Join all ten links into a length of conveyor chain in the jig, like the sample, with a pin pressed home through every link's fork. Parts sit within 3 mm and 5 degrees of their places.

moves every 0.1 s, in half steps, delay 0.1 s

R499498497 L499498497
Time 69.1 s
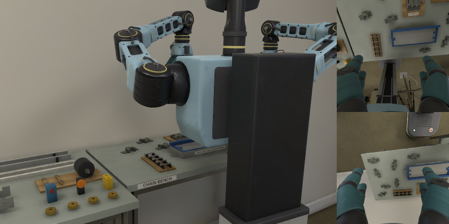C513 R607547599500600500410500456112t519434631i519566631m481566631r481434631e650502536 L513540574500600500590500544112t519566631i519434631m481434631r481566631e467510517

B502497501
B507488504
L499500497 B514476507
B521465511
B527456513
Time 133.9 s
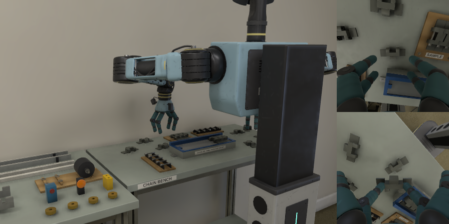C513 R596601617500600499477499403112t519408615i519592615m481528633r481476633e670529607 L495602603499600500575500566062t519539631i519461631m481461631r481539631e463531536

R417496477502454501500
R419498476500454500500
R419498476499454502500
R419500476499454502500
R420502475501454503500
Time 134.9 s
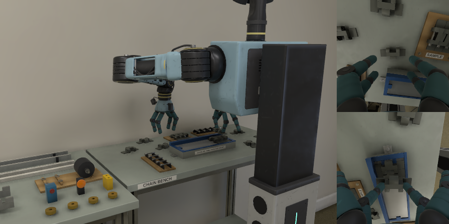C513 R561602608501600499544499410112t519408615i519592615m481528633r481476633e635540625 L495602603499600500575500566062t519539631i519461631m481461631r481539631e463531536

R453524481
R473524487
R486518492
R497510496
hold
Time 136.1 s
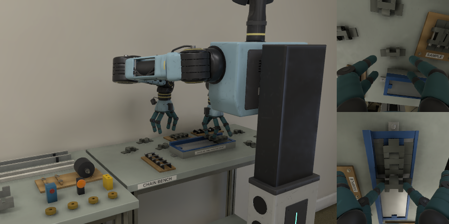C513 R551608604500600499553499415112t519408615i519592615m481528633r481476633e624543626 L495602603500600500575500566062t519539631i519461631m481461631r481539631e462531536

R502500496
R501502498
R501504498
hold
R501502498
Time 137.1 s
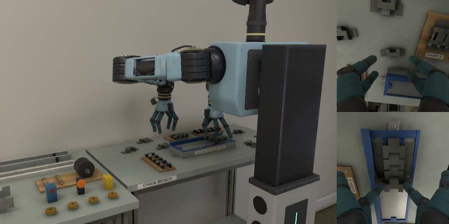C513 R551610604500600500553500415112t519408615i519592615m481528633r481476633e624543625 L495602603500600500575500566062t519539631i519461631m481461631r481539631e462531536

R501506498
R501506498
hold
R499504497
hold
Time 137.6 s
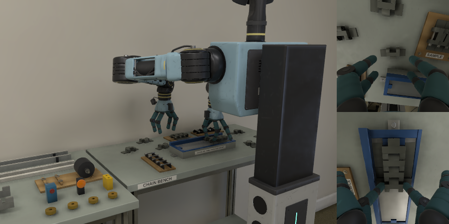C513 R552611604500600500553500415112t519408615i519592615m481528633r481476633e624544625 L495602603500600500575500566062t519539631i519461631m481461631r481539631e462531536

R501502498
R501502498
hold
R501504498
hold
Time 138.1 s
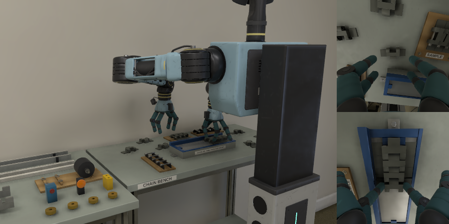C513 R551612604500600500553500415112t519408615i519592615m481528633r481476633e624545625 L495602603500600500575500566062t519539631i519461631m481461631r481539631e462531536

R501504498
hold
hold
hold
hold
hold
hold
hold
R503500499
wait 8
Rm500505500r500495500
Rm500508500r500492500
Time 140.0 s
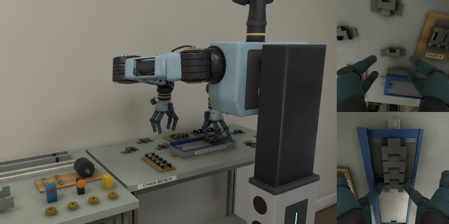C513 R552612604500600500553500415112t519408615i519592615m481529633r481476633e624545625 L495602603500600500575500566062t519539631i519461631m481461631r481539631e462531536

Rm500510500r500490500
Rm500506500r500494500
Rm500500499r500500499
Rm500496499r500503498
Rr500505497
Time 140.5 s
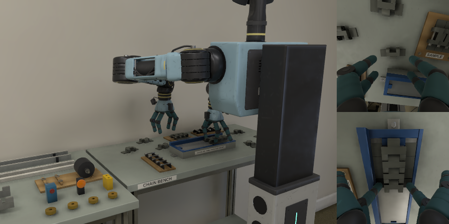C513 R552612604500600500553500415112t519408615i519592615m481536633r481469633e624545625 L495602603499600500575500566062t519539631i519461631m481461631r481539631e462531536

Rr500503498
Rm500499499
Rr500499500
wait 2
R501492498r500499500
R501486498
R501480498
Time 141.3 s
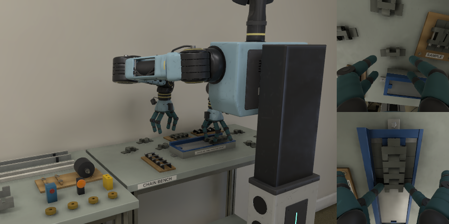C513 R552612604500600500553500415112t519408615i519592615m481533631r481472631e624545625 L495602603500600500575500566062t519539631i519461631m481461631r481539631e462531536

R503476499
R506464501
R519452503500502500500
R545454509500506500500
R571462516500510500500
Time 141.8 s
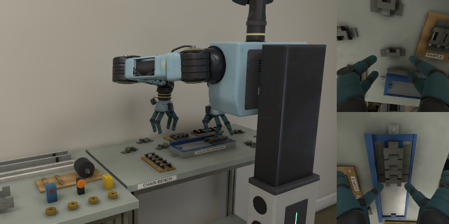C513 R553605605500600500553500415112t519408615i519592615m481533631r481472631e626542626 L495602603500600500575500566062t519539631i519461631m481461631r481539631e462531536

R592478523500514500500
R603492524498516499500
R606504526499518497500
R606510526499518497500
R605518525499518497500
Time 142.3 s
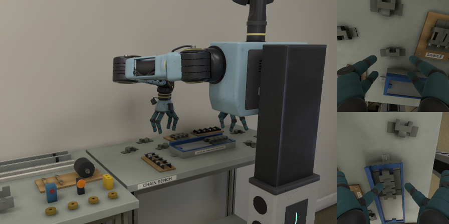C513 R573602610499600500543500410112t519408615i519592615m481533631r481472631e646537622 L495602603500600500575500566062t519539631i519461631m481461631r481539631e462531536

R604524523499516497500
R599530522501516498500
R594536520501516498500
R580540516501512498500
R561542513501508498500
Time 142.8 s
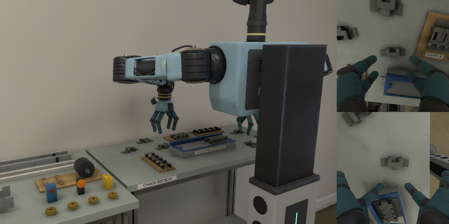C513 R593607615499600500533500406112t519408615i519592615m481533631r481472631e666532610 L495602603500600500575500566062t519539631i519461631m481461631r481539631e462531536

R537534507
R519526503
R505514498
hold
hold
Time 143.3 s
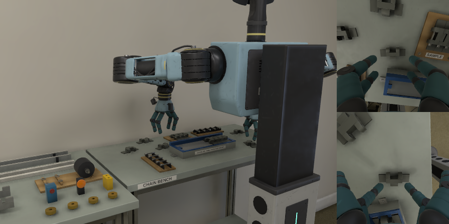C513 R601614617500600500530500405112t519408615i519592615m481533631r481472631e671530605 L495602603499600500575500566062t519539631i519461631m481461631r481539631e462531536

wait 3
Lt500518500i500488500m500506500r500494500
Lt500519501i500489501
Lt500524497i500483498
Lt500528490i500480495
Lt500526489i500480494
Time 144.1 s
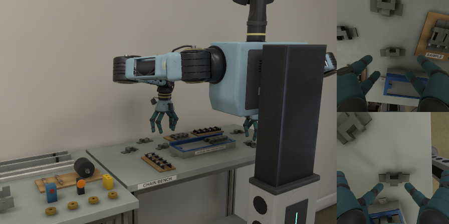C513 R601614617500600500530500405112t519408615i519592615m481533631r481472631e671531605 L495602603499600500575500566091t519558631i519451631m481466631r481534631e462531536

Lt500520491i500485496
Lt500513493i500490497
Lt500510493i500492498
Lt500507495i500493498
Li500493498
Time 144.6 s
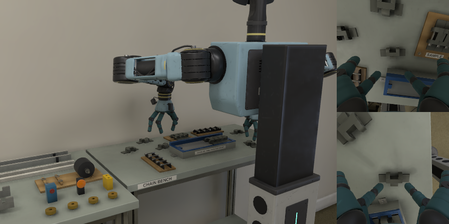C513 R601614617500600500530500405112t519408615i519592615m481533631r481472631e671531605 L495602603499600500575500566112t519587619i519430626m481467631r481533631e462531536

Li500494498
Li500494497
Li500494497
L498500499502500501500i500494497
L492510502510498508500i500495498
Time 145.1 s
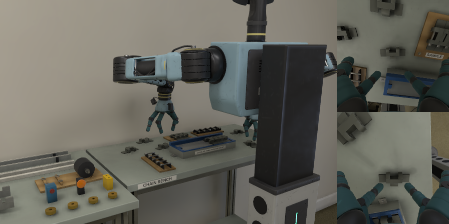C513 R601614617500600500530500405112t519408615i519592615m481533631r481472631e671531605 L495602603499600500575500566112t519592615i519421623m481467631r481533631e462531536

L486522508520498518500i500496498
R499500497 L484532509526496523500i500495497
L486536508530496525500i500495497
L490540506530496525500i500495497
L495540502528496524500i500496497
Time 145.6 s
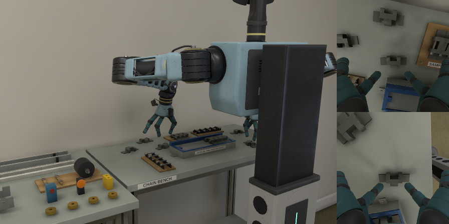C513 R601614617500600500530500405112t519408615i519592615m481533631r481472631e671531605 L493607605488598513574501567112t519592615i519413618m481467631r481533631e462532535

L498530499520498518500i500497497
Li500498498
hold
hold
hold
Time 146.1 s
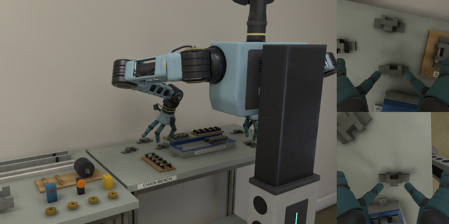C513 R601614617500600500530500405112t519408615i519592615m481533631r481472631e671531605 L492612606476594525573500568112t519592615i519409616m481467631r481533631e462534534

L501502498
L503506499
L503512499
L503518499
L501522498
L501522498502502501500
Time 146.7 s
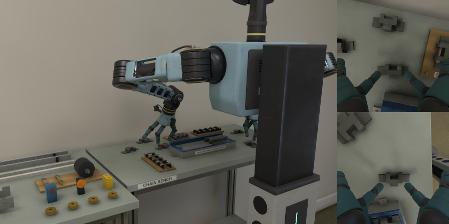C513 R601614617500600500530500405112t519408615i519592615m481533631r481472631e671531605 L492614606476594525573500568112t519592615i519409615m481467631r481533631e463535535

L501518498
L501512498
L500508496
hold
hold
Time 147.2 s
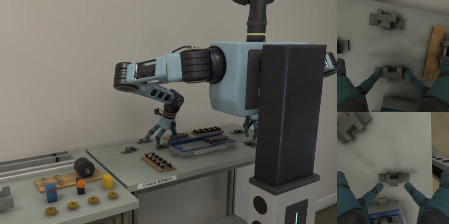C513 R601614617500600500530500405112t519408615i519592615m481533631r481472631e671531605 L493618606476594526574500568112t519592615i519409615m481467631r481533631e464537535

L499498497
hold
Lm500508500r500492500
Lm500513501r500488501
Lm500513500r500488500
Lm500512500r500489500
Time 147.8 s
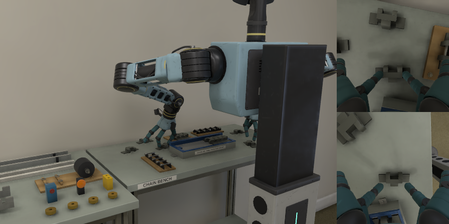C513 R601614617500600500530500405112t519408615i519592615m481533631r481472631e671531605 L492618606476594526574500568112t519592615i519409615m481472631r481528631e463537535

Lm500514499r500486499
Lm500515498
Lr500486498
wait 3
L499498497
L499494497
L501482498
L501470498
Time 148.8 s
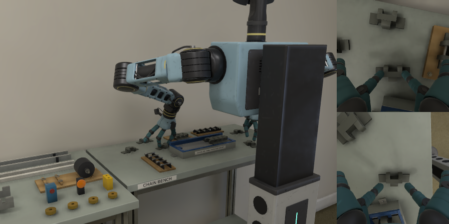C513 R601614617500600500530500405112t519408615i519592615m481533631r481472631e671531605 L493617606476594526574500568112t519592615i519409615m481474633r481527633e463537535

L501458498
L504450497500498500500
L509446496500486500500
L516444495500472500500
L524448493500460500500
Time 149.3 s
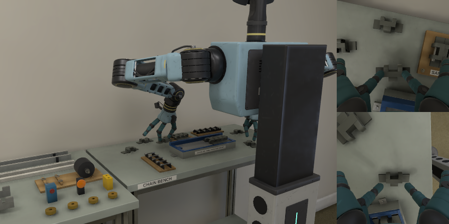C513 R601614617500600500530500405112t519408615i519592615m481533631r481472631e671531605 L493609606476594525572500569112t519592615i519409615m481474633r481527633e462533535

L534454491500454500500e521484532
L542464489500452500500
L550470488500452500500
L555480487500454500500
L555484487500454500500
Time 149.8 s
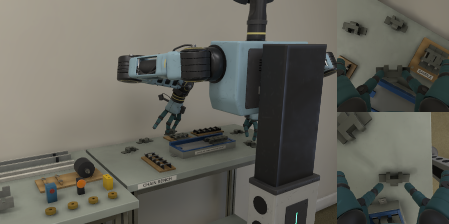C513 R601614617500600500530500405112t519408615i519592615m481533631r481472631e671530605 L500600604469594517546500589112t519592615i519409615m481474633r481527633e466531541

L558490486500454500500
L558494486500452500500
L558496486500452500500
L557500488498452499500
L557500488498454499500
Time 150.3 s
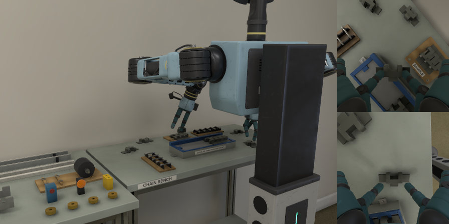C513 R601614617500600500530500405112t519408615i519592615m481533631r481472631e671530605 L513598602465594505512499599112t519592615i519409615m481474633r481527633e475533549

L558502486500454500500
L559504484500454500500e548500533
L558506486500454500500e547494530
L558508486500452500500e548492529
L555510487500454500500e547492526
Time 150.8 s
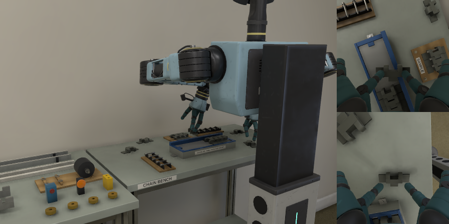C513 R601614617500600500530500405112t519408615i519592615m481533631r481472631e671531605 L526599599466594492477500597112t519592615i519409615m481474633r481527633e485535556

L553516486500456500500e543500521
L549518486500464500500
L541520488501476498500
L530520491501488498500
R499498497 L517520493
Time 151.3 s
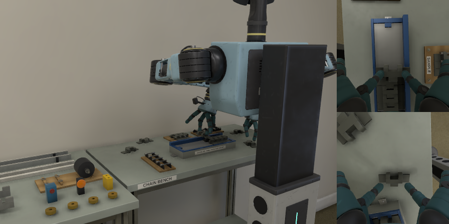C513 R601614617500600500530500405112t519408615i519592615m481533631r481472631e671531605 L537602597469593482449500586112t519592615i519409615m481474633r481527633e494536561

L507514495
L503508495
hold
hold
L499500497
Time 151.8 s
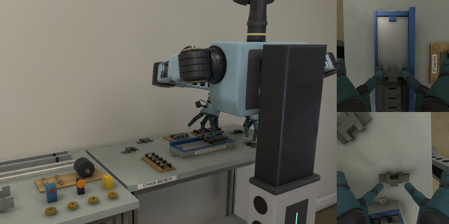C513 R601614617500600500530500405112t519408615i519592615m481533631r481472631e671531605 L539605596470594481448500585112t519592615i519409615m481474633r481527633e496538561

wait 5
L499498497502498501500
L499500497
hold
L499502497
L499502497
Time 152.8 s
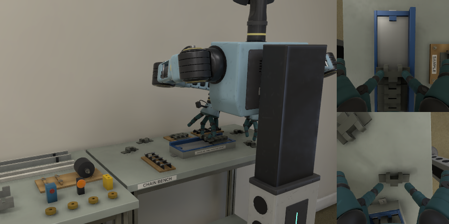C513 R601614617500600500530500405112t519408615i519592615m481533631r481472631e671531605 L539605596470594482447500585112t519592615i519409615m481474633r481527633e496538561

L499504497
hold
L499502497
L501502498
L499504497
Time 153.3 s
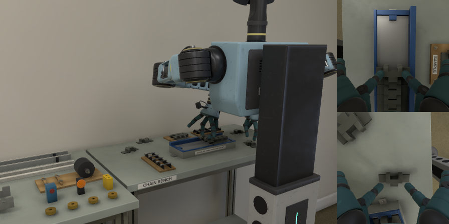C513 R601614617500600500530500405112t519408615i519592615m481533631r481472631e671531605 L539606596470594482447500585112t519592615i519409615m481474633r481527633e496538561

L499506497
L499506497
L499508497
L499508497
L499508497
